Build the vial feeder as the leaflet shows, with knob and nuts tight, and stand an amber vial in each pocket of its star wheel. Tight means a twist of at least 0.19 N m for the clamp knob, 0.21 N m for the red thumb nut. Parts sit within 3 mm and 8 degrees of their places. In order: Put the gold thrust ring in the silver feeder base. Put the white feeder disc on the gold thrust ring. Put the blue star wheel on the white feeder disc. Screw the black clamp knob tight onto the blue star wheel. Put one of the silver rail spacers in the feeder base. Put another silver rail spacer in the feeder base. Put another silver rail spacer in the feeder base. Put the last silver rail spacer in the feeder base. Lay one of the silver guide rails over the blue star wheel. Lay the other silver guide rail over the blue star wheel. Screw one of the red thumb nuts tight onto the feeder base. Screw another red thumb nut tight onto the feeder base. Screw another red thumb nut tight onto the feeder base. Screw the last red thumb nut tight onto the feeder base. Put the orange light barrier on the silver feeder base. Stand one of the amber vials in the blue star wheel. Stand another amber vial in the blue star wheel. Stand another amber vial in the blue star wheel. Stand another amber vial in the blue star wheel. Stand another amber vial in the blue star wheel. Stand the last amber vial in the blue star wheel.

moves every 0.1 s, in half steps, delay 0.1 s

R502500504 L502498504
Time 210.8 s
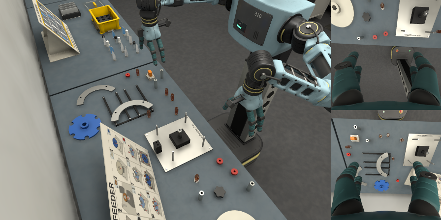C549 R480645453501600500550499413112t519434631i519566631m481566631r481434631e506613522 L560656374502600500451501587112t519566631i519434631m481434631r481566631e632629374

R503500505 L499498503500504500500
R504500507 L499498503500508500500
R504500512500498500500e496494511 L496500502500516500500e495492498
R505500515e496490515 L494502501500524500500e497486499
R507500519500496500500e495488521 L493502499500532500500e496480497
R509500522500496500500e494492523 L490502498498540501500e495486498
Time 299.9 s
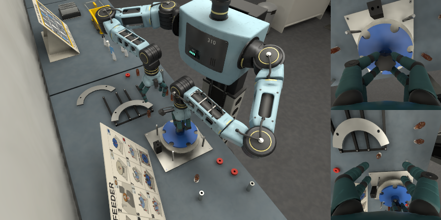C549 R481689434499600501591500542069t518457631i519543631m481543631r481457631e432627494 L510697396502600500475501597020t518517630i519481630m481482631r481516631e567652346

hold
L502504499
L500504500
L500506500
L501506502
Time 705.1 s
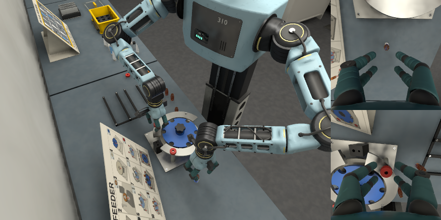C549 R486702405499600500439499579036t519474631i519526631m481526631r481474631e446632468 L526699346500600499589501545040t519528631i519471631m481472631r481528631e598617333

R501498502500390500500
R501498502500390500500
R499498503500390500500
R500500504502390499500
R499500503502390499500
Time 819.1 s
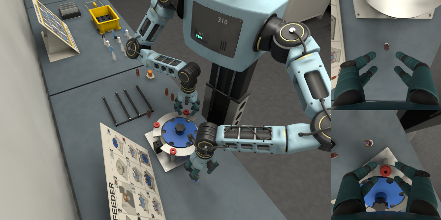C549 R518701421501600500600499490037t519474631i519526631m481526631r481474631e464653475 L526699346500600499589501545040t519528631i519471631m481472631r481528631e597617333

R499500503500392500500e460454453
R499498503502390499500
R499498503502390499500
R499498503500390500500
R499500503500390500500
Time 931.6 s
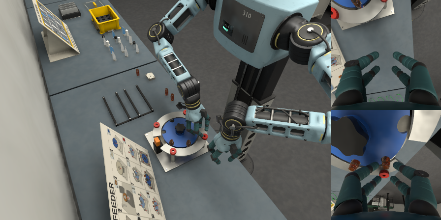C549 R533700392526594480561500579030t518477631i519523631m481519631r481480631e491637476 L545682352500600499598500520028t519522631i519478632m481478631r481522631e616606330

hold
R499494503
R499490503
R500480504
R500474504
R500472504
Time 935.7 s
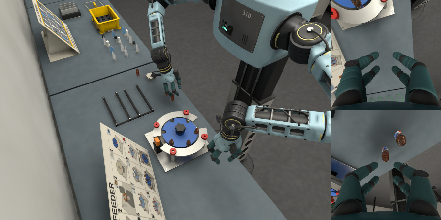C549 R509708461532594492526500597032t518476631i519524631m481524631r481476631e488621535 L545682352500600499598500520028t519522631i519478632m481478631r481522631e616606330

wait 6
R500500500
hold
hold
hold
R502504499t500501500i500499500r500501500
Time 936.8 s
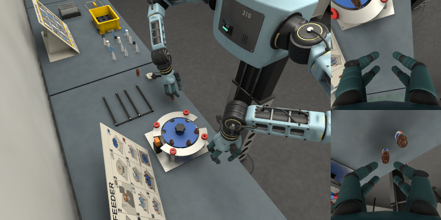C549 R509710460532594492526500597032t518476631i519524631m481524631r481476631e488622534 L545682352500600499598500520028t519522631i519478632m481478631r481522631e616606330

R500510500t500503499i500493498m500495499r500506498
R500516500t500503500i500497500m500497500r500503500
R499518503i500495499m500495499r500505499
R501514502t500499500i500501500m500501500r500499500
R501510502t500500501i500501500m500500501r500499500
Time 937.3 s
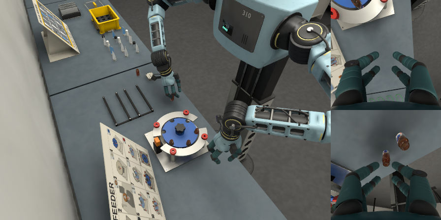C549 R509712460532594492526500597025t518479631i519520631m481520630r481480631e488623533 L545682352500600499598500520028t519522631i519478632m481478631r481522631e616606330

R503506501
R501504502t500501500
hold
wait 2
R501502502t500505500i500496500m500494499r500504500
hold
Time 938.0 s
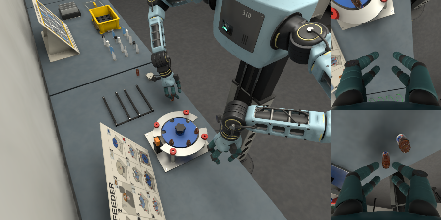C549 R508713460532594492526500597025t518479631i519521631m481521632r481479631e488624533 L545682352500600499598500520028t519522631i519478632m481478631r481522631e616606330

hold
Rt500505500i500496500m500495500r500504500
Rt500505500i500496500m500496500r500504500
Ri500496500m500496500
Rt500505500i500496500m500496500r500504500
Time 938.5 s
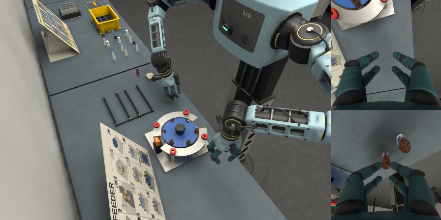C549 R508714460532594492526500597013t518486631i519516631m481514631r481484631e488624533 L545682352500600499598500520028t519522631i519478632m481478631r481522631e616606330

Rt500499500i500501500m500496500r500504500
Rt500499500m500496500
Rm500496501r500504501
Rm500496500r500504500
Rm500495500r500504500
Rr500505500
Rt500503499i500496499m500496499r500503499
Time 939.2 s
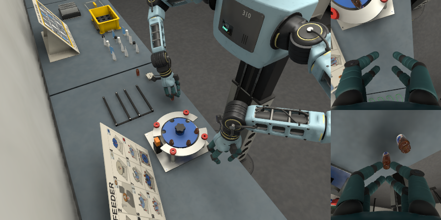C549 R508714460532594492526500597013t518487631i519516631m481507631r481492631e488624533 L545682352500600499598500520028t519522631i519478632m481478631r481522631e616606330

Rt500507498i500491497m500492496r500508496
Rt500505500i500496500m500498499r500504499
Rt500502499i500497499m500495498r500505498
Rt500504498i500492497m500491496r500509496
Rr500509496
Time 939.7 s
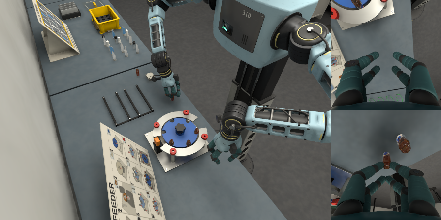C549 R508714460532594492526500597010t518489631i519515631m481506631r481493631e488624533 L545682352500600499598500520028t519522631i519478632m481478631r481522631e616606330

Rt500505498i500491497m500490496r500510496
hold
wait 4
R503498501
R501490502
R501480502
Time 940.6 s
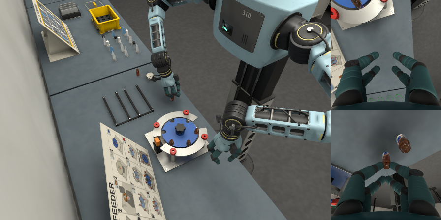C549 R509714460532594492526500597009t518489631i519514631m481505631r481493631e488624533 L545682352500600499598500520028t519522631i519478632m481478631r481522631e616606330

R501466502
R504456498499496498500
R505450493499490498500
R507448487500484500500
R509448482500478500500
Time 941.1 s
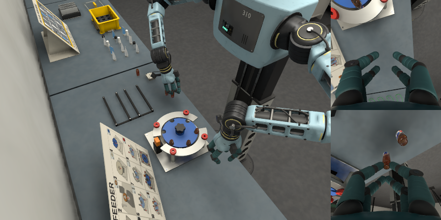C549 R509706460532594492523500597009t518489631i519514631m481505631r481493631e488621534 L545682352500600499598500520028t519522631i519478632m481478631r481522631e616606330

R509450478500476500500
R508454476500474500500
R512458474500474500500
R516464470500472500500
R518470464500472500500
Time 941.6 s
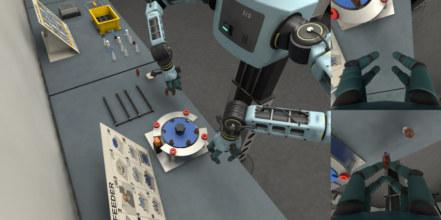C549 R510698456533594497509500600008t518489631i519514631m481505631r481493631e486620531 L545682352500600499598500520028t519522631i519478632m481478631r481522631e616606330

R518474460500472500500
R518476460500472500500
R517476458500472500500
R517476458500474500500
R516476456500474500500
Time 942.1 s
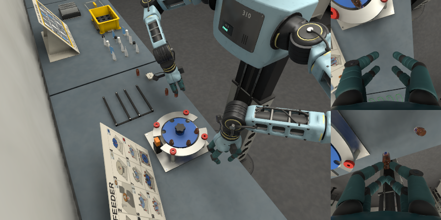C549 R514692448533594504488500599008t518489631i519514631m481505631r481493631e482622521 L545682352500600499598500520028t519522631i519478632m481478631r481522631e616606330

R516476456500474500500
R517478458500472500500e485498436
R516478461500472500500
R516480461500472500500
R516482461500474500500
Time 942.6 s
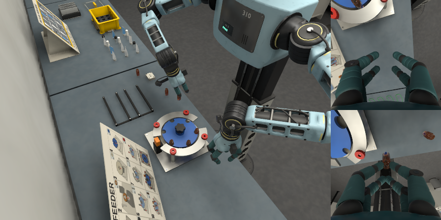C549 R516688440531594511470499595008t518489631i519514631m481505631r481493631e479623508 L545682352500600499598500520028t519522631i519478632m481478631r481522631e616606330

R517488462498474501500
R513494464498474501500
R514498466498474501500
R515500468498472501500
R514502466498472501500
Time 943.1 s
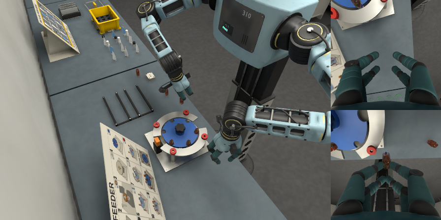C549 R518686433529594515455499589008t518489631i519514631m481505631r481493631e478623497 L545682352500600499598500520028t519522631i519478632m481478631r481522631e616606330

R514502466498472501500
R513500464498474501500
R512500462500474500500
R512500462500474500500
R512502462500472500500
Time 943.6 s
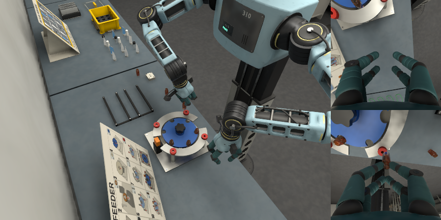C549 R521687425525594521438499578008t518489631i519514631m481505631r481493631e480624486 L545682352500600499598500520028t519522631i519478632m481478631r481522631e616606330

R511504463499472498500
R511506463499474498500
R509510464499476498500
R509516469498478501500
R506522477498482501500
